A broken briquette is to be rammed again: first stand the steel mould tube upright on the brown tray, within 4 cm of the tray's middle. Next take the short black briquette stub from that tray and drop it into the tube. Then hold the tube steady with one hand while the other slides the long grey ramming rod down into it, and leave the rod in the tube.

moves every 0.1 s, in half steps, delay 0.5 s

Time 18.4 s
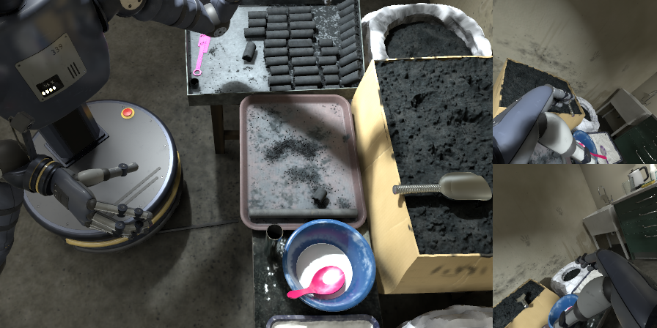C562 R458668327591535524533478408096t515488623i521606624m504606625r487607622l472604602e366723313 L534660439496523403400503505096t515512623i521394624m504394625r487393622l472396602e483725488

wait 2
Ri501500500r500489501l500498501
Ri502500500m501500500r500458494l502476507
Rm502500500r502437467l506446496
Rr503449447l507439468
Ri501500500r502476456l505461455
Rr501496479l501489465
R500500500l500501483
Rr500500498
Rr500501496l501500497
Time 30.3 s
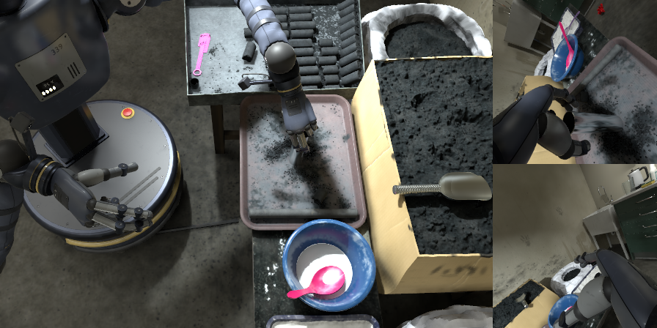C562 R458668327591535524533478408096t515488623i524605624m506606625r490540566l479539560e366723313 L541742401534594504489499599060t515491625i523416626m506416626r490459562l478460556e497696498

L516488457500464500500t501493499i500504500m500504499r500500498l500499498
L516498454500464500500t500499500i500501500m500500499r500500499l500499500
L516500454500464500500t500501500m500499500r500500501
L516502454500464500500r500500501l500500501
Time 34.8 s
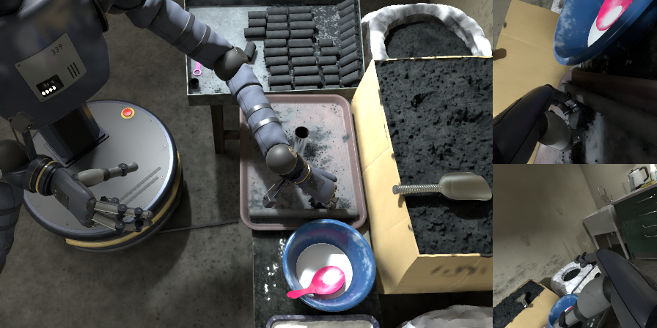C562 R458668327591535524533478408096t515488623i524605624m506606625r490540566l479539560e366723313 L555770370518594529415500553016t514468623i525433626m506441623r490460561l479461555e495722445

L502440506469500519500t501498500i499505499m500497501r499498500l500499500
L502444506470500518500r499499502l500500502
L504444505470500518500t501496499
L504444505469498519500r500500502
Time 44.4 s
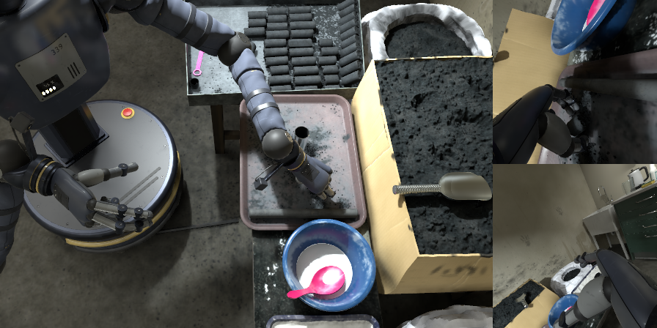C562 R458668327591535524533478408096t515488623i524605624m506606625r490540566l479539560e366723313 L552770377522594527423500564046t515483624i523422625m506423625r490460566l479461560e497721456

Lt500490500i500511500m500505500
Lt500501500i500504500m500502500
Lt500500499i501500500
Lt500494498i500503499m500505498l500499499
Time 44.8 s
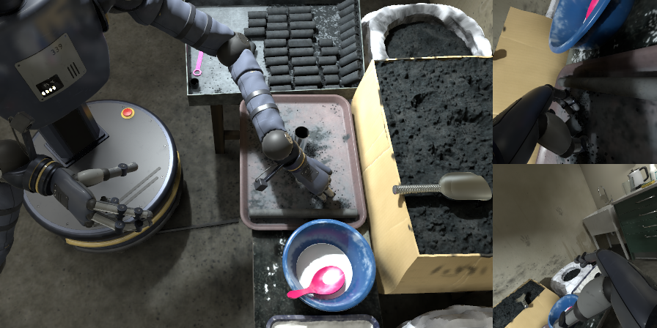C562 R458668327591534524533477408096t515488623i524605624m506606625r490540566l479539560e366723313 L552771377522594527423500564045t515484624i523423625m506423625r490460566l479461560e497721456

Lt501487497i499505499m500507498r500500497l501500498
L498500501t501484496i499507498m500508497l501500497
L498484501r500500497l501500497
L500464500498500501500t501488498i500505499m500507498r500500497
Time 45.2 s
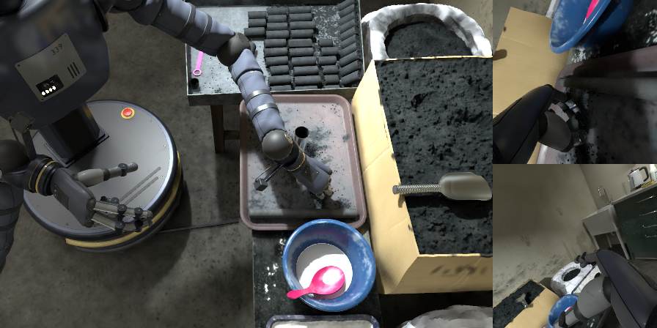C562 R458668327591534524533477408096t515488623i524605624m506606625r490540566l479539560e366723313 L552771377522594527423500564026t515474625i523433626m506432626r490460566l479461560e497721456

L502440499495500504500t500491498i500504499m500506498r500500497l500500497e518476511
L503426500492500507500r500500497
L504422502484500512500t500490497r500500497l500500498
L503428503476500518500t500490498r500499497l500499498
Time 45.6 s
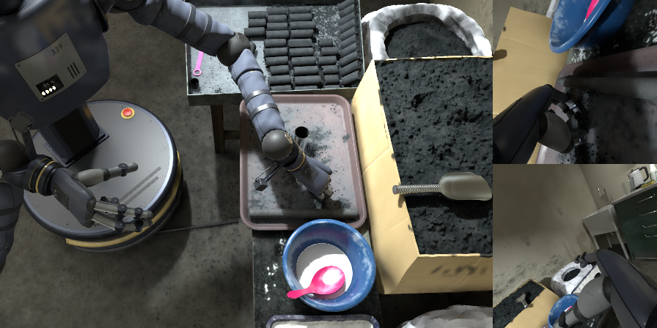C562 R458668327591535524533478408096t515488623i524605624m506606625r490540566l479539560e366723313 L552771377522594527423500564024t515473624i523434625m506434625r490460564l479461558e497721456

L504436505474500522500
L504440505473500524500
L504442505472500522500r499499499l500499499
L504444505472500522500
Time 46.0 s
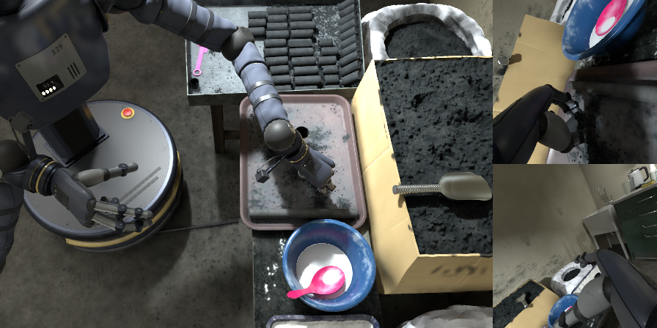C562 R458668327591535524533478408096t515488623i524605624m506606625r490540566l479539560e366723313 L552760377520595524423500564024t515473624i524434625m506434625r490460560l479461554e500717458

L504444505473500524500
L505444506473500524500r500499499l500499499
L502446506472498522500
L501452507472498522500
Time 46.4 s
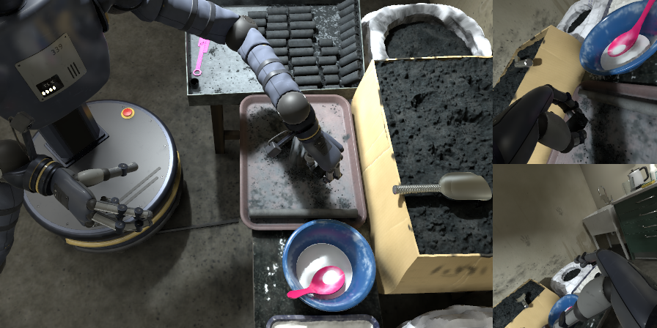C562 R458668327591534524533478408096t515488623i524605624m506606625r490540566l479539560e366723313 L552746377505600506423500564024t515473624i524435625m506434625r491459557l479460552e502713464

L499462514473500524500
L496474522473500524500
L493486528473500521500
L491496532473500521500
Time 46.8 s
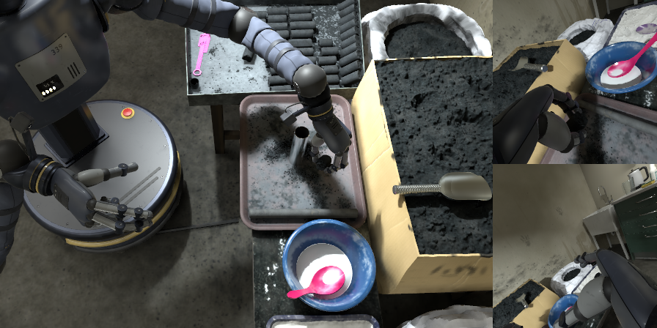C562 R458668327591535524533478408096t515488623i524605624m506606625r490540566l479539560e366723313 L552734377488598485423500564024t515473624i524435625m506434625r490458557l478459552e503710468

L489502536472500522500
L486508539473500524500
L485510540473500524500t501489497r500499500
L486510542473500524500
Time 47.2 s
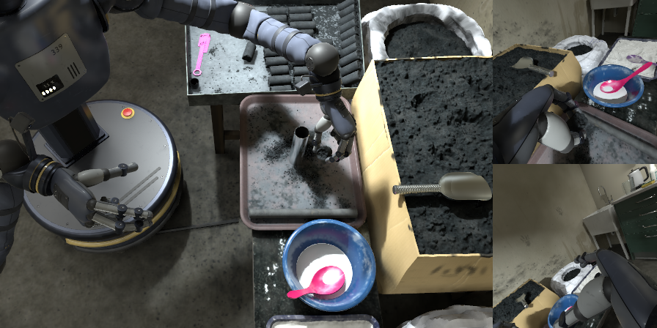C562 R458668327591535524533478408096t515488623i524605624m506606625r490540566l479539560e366723313 L552725379472589465422500563024t515473624i524435625m506434625r490458556l478458551e502710472

L486512542473500524500e464524529
L485512540472500522500
L485512540473500521500t501488497i499505499m500507498
L485512537474500522500t500490498i499504499m500506498
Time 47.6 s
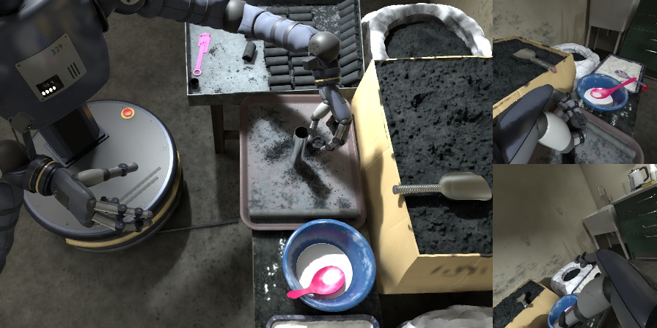C562 R458668327591535524533478408096t515488623i524605624m506606625r490540566l479539560e366723313 L549724386459575448422501563024t515473624i524435625m506434625r490458556l478458551e496714481

L488510532479500518500t500489497
L491508524483500515500t500490498
L495504512491500508500
hold
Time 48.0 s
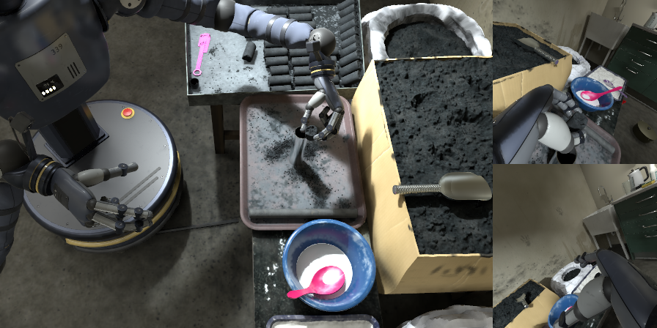C562 R458668327591535524533478408096t515488623i524605624m506606625r490540566l479539560e366723313 L545726395448554434422501562024t516473624i524434625m506434625r490457556l478458551e489720487

hold
hold
L500498500
hold
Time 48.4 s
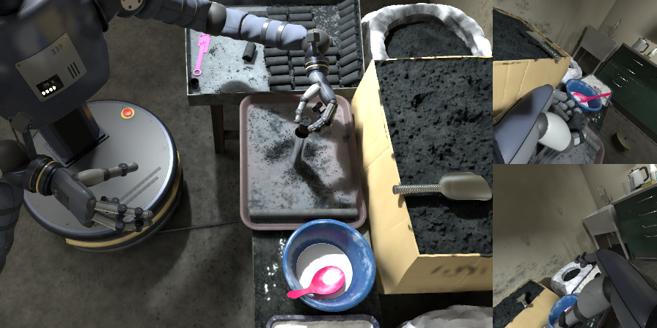C562 R458668327591535524533478408096t515488623i524605624m506606625r490540566l479539560e366723313 L542727401442536427421500562024t516473624i524434625m507434625r490457556l478458551e482726488

hold
L499498498
hold
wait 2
L500508500503500497500
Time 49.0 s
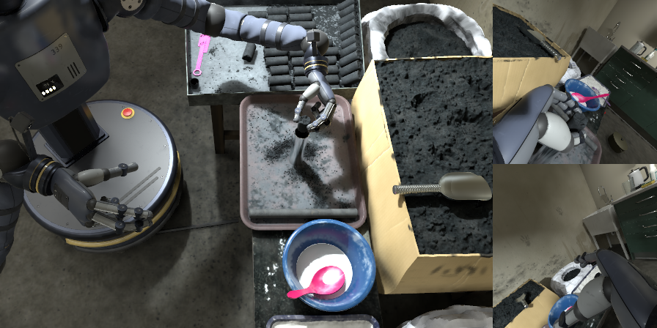C562 R458668327591535524533478408096t515488623i524605624m506606625r490540566l479539560e366723313 L542727402442534426422500562024t515473624i523435625m507434625r490457556l478458551e481726488

L502516499506500495500
L502520499506500495500
L500520497505500496500
L499520498
L500518500t500492499i500502500m499504499
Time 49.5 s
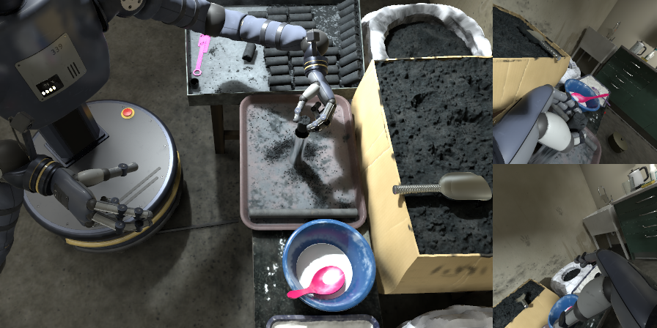C562 R458668327591535524533478408096t515488623i524605624m506606625r490540566l479539560e366723313 L542727402442535426422500562024t515473624i524435625m507434625r490457556l478458551e481726488

L500510500t500497500i500501500m500501500
Lt500501500i500499500m500499500
Lt500502500i500498500m500498500
Lt500503500i500497500m500497500
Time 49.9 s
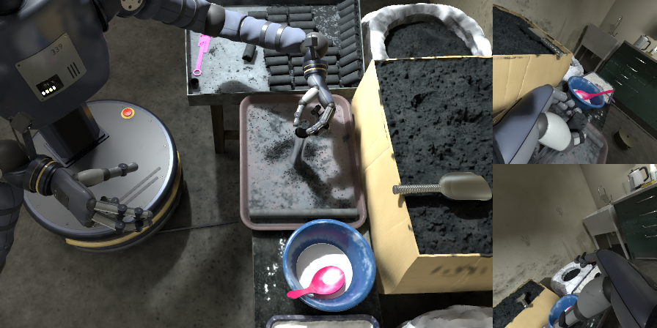C562 R458668327591535524533478408096t515488623i524605624m506606625r490540566l479539560e366723313 L542732401443539428422500562024t515473624i523435625m507434625r490457556l478458551e481726488

Lt500504500i500496500m500496500
Lt500509500i500490500m500490500r500501502l500502504
Lr500502506l500501503
Lr500501504l501502506
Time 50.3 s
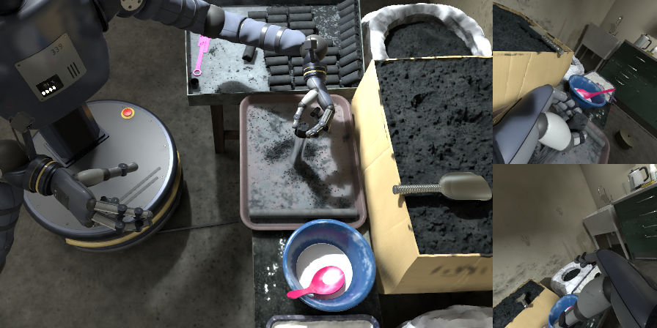C562 R458668327591535524533478408096t515488623i524605624m506606625r490540566l479539560e366723313 L542734401443539428422500562027t515475625i524433625m506432626r490457556l478458551e481727488

hold
Li500499500r500500502l500500503
Ll500500502
L500496500r500500502l500500502
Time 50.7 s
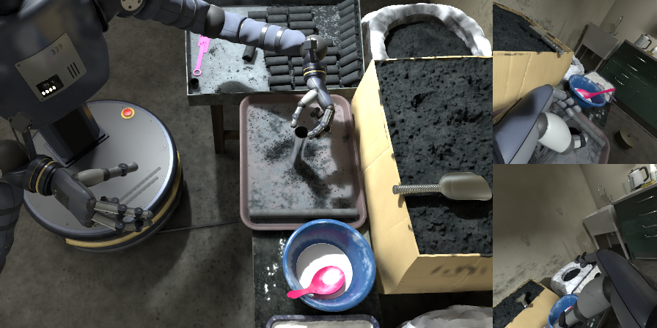C562 R458668327591535524533478408096t515488623i524605624m506606625r490540566l479539560e366723313 L542734401443539428422500562040t515481625i524426625m506425626r490458557l478460553e481727488

L499478498502502499500r500500502
L498460494502504496500t500495500i500504500m500505500r500501503
L495462483507510486500t500495499i500502500m500502499
L491478471511516477500t500491499i500504500m500504499r500501500l501500499
